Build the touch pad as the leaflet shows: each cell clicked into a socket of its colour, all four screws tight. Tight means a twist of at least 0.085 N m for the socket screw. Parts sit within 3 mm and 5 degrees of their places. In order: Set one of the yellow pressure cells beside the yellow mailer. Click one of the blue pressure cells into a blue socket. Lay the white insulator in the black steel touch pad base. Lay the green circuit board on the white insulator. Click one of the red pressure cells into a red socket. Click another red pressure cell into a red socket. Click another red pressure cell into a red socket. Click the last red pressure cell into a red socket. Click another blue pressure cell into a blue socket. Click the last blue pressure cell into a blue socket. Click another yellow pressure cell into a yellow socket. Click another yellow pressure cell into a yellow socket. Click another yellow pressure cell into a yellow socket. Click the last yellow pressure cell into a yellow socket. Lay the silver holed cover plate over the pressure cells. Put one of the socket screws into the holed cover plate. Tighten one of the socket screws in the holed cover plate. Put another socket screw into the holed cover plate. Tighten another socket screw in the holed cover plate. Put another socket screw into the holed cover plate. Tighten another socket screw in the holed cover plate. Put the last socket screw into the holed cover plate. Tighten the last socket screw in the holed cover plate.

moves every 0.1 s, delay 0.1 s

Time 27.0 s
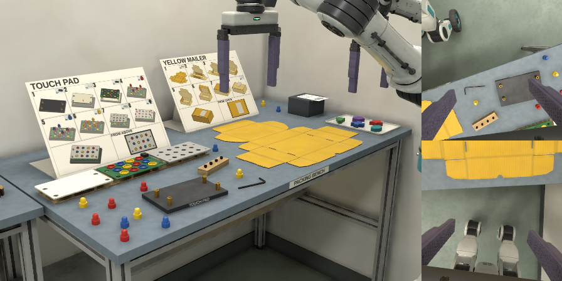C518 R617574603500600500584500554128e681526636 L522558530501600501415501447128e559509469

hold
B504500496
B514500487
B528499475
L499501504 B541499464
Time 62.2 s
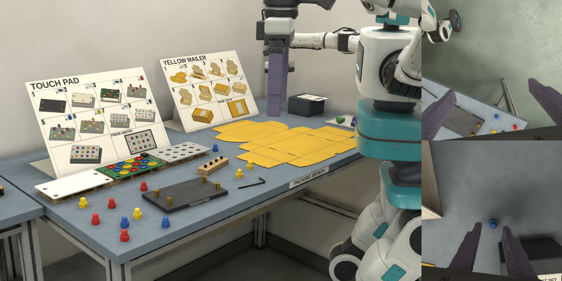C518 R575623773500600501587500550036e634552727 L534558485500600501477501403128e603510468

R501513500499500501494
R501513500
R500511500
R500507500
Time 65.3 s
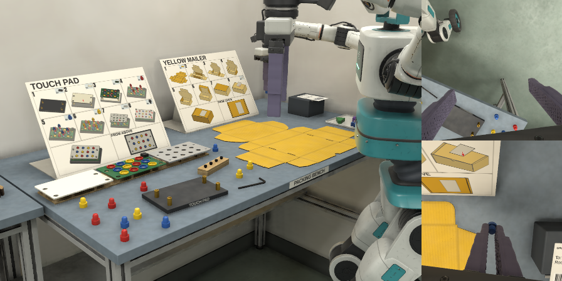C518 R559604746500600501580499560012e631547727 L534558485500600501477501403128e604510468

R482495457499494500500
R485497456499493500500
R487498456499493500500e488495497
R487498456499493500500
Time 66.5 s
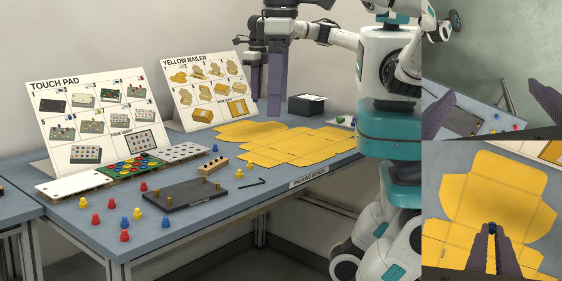C518 R542600685500600501556500583012e608543719 L534558485500600501477501403128e603510468

R513498457499491500500
R518499458500490500500
R521499458499489500500
R523499458499489499500e491494493
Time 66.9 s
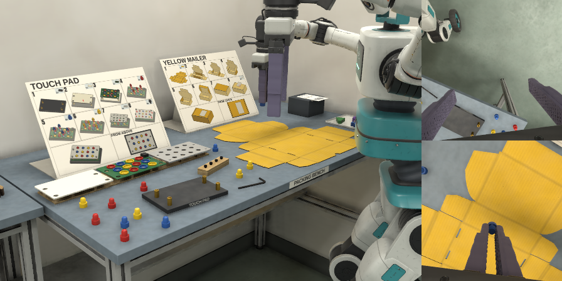C518 R549599666499600501542500591012e604542716 L534558485500600501477501403128e603510468

R523499458499490499500
R522498460500490500500
R519498464500491500500
R516499469499492499500
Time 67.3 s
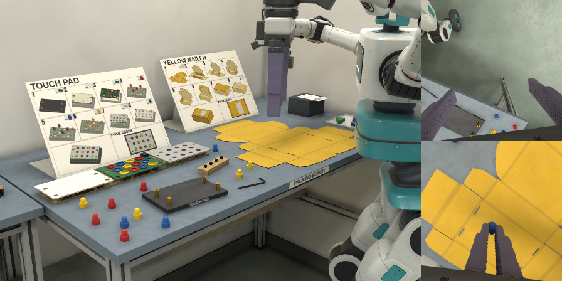C518 R559598649499600501528499596012e598539712 L534558485500600501477501403128e603510468

R511499478499494499500
R507499487
R503499494500499500500
R501500498500499500500
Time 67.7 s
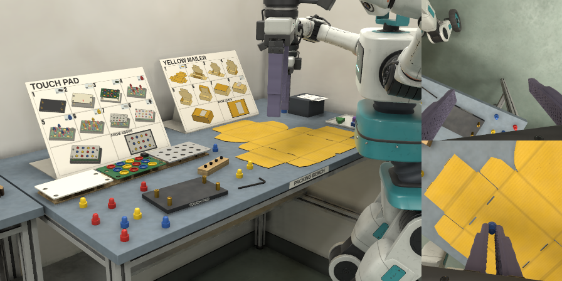C518 R562598642500600500523500597012e594538709 L534558485500600501477501403128e603510468

hold
hold
B496500505
B486500518
B473499535
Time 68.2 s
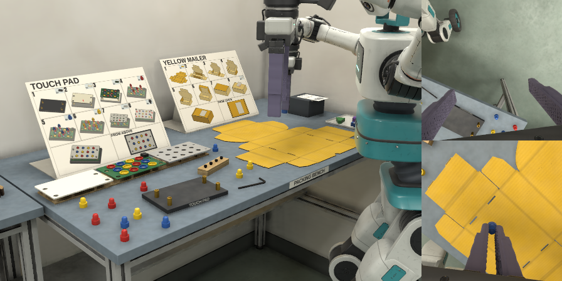C518 R562598642500600500522500598012e594538709 L535558484500600501478501402128e605510468

L503499498 B461498550
R502499499 L503499498 B454498559
B453498561
L501500500 B458498555
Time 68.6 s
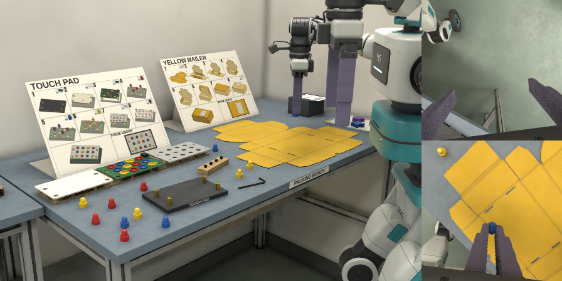C518 R573598625500600500506500600012e593538695 L571558465500600501494501400128e648510460

R499500500 B468498542
B481499525
R498501501 L497500501 B494500510
L496501501 B502500509
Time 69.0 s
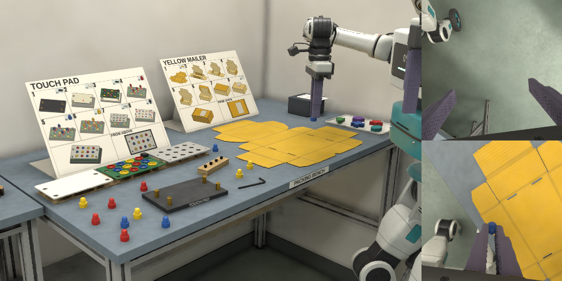C518 R582598615499600500494499600012e593538688 L598557456499600501505501400128e669511459

R499501501 B505500519
R500500500 B506500533
L502500499 B506500544
L501500499 B507500553
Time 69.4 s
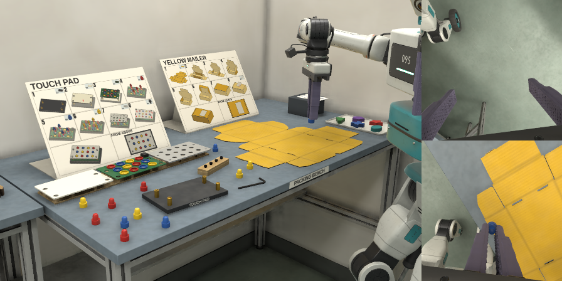C518 R577598609500600500487500599012e582538681 L605558451500600501512501401128e678510460

R500500499 B508501561
B510501568
L501500499 B510501573
B511501576
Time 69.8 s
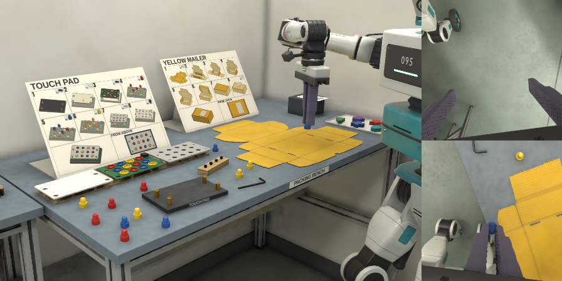C518 R571598589500600500468500595012e560538659 L628558440499600501531501405128e700511463

L501500500 B511501576
B511500574
B510500571
B509501566
